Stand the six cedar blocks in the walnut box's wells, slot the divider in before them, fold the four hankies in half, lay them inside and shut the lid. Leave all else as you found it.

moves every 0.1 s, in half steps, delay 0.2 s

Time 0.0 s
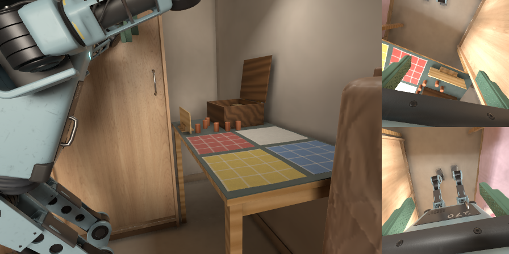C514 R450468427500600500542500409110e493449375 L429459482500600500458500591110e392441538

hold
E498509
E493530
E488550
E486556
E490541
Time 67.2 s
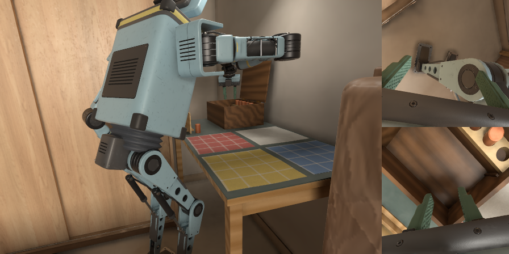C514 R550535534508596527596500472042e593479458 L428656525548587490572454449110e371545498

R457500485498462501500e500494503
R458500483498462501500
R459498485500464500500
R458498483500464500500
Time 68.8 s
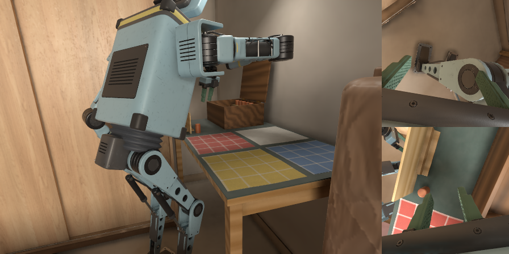C514 R515535519480596519568500574042e591479467 L428656525548587490572454449110e371546498

R470524480500480500500
R482546479e497526507
R489556478e499536498
R489556478e500538497
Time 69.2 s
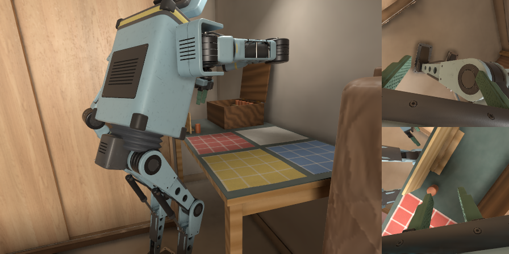C514 R507539515477596514552500585042e589481472 L428657525548587490572454449110e371546498

R488558477e498540497
R488558477e498542497
R490546480
R494534482
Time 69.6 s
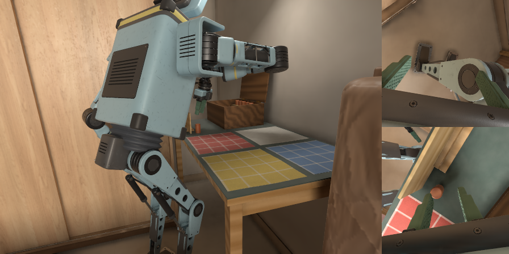C514 R505551510477596514552500585042e588489472 L428656525548587490572454449110e371546498

R495526484
R495524484
R497516490
hold
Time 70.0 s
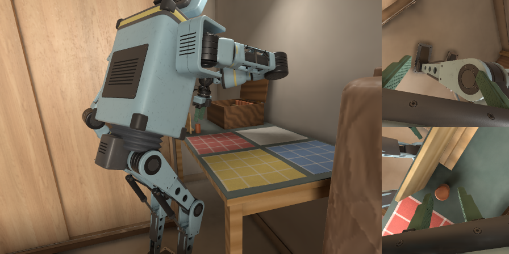C514 R504558506477596514552500585042e588496471 L428656525548587490572454449110e371546498

hold
hold
R497508502
R492516503500498503500
R492520503
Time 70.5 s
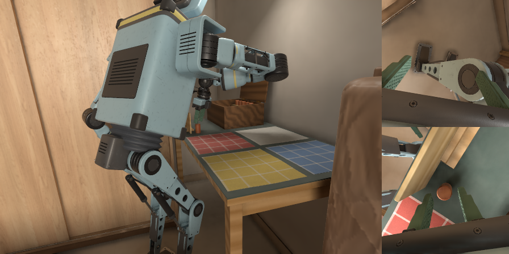C514 R503560506477596514552500585042e587498470 L428656525548587490572454449110e371546498

R497522502500500500500
R498522501
R500520500
R500512500
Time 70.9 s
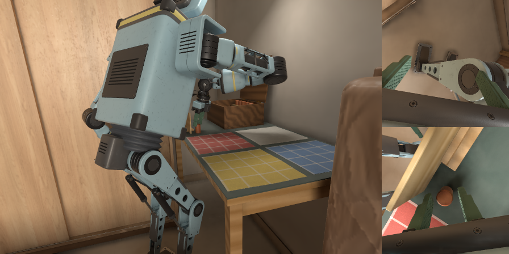C514 R502564506476596514552501586042e587501470 L428656525548587490572454449110e371546498

hold
R500500500
hold
R500500500500500500477
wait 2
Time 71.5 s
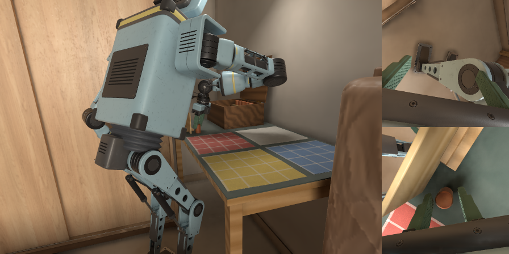C514 R502567506476596514552500586042e586502470 L428656525548587490572454449110e371546498

hold
hold
hold
R501476502500500500490
R504450505
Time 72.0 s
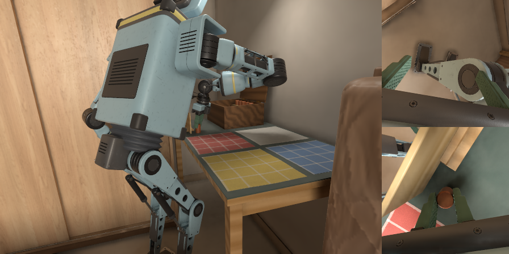C514 R502567506476596514552500586027e586502470 L428656525548587490572454449110e371546498

R505436516
R507436530
R513428535500500500500
R519420536
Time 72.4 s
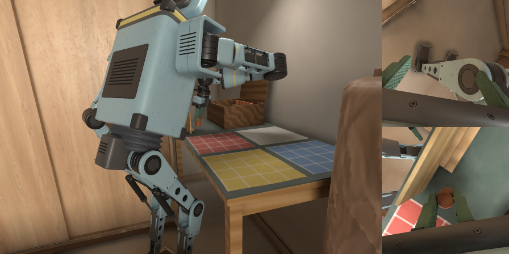C514 R503556509476596514552500586026e587497472 L428656525548587490572454449110e371546498

R521416536
R523418535500502500500
R524438527500514500500e506452491
R525462517500526500500
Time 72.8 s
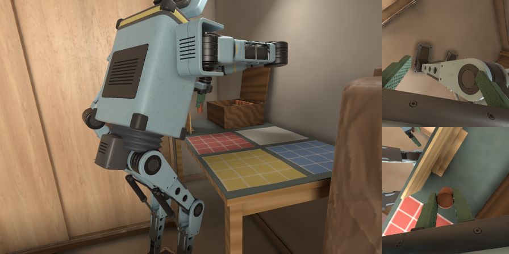C514 R507539516476596514552500585026e588484473 L428656525548587490572454449110e371546498

R527472513500530500500
R527472513500530500500
R525474511500532500500
R525474511500532500500
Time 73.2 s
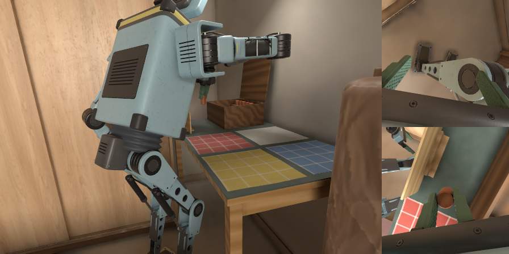C514 R512530520479596518567500575026e589477470 L428656525548587490572454449110e371546498

R533484511500532500500
R539494509500534500500
R543500508500536500500
R543502508500536500500
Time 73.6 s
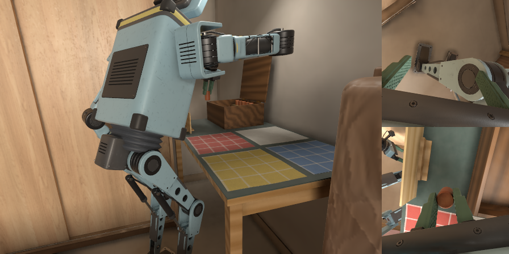C514 R519526522484596523583501557026e591474467 L428656525548587490572454449110e371546498

R540504508500536500500e503494480
R540502508500536497500
R541500509500536497500
R541502509500534500500
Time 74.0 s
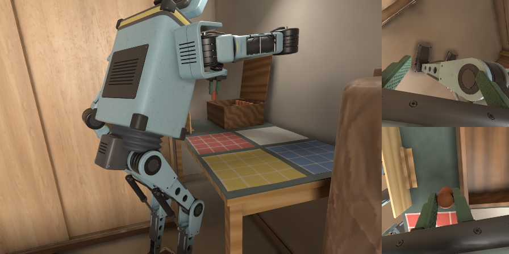C514 R528526524491596526595500532026e592474461 L428656525548587490572454449110e371546498

R539502509500534500500
R536500509500534500500
R524498505500522500500
hold
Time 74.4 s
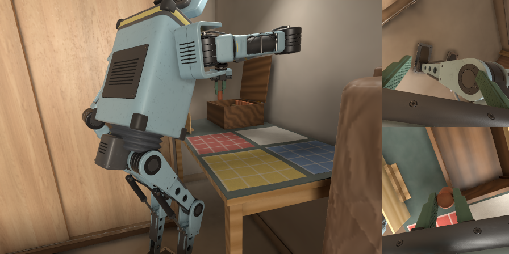C514 R536526526498596528600500507026e593473458 L428656525548587490572454449110e371546498

R500500500
hold
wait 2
R515500504500514500500
R532500507500530500500
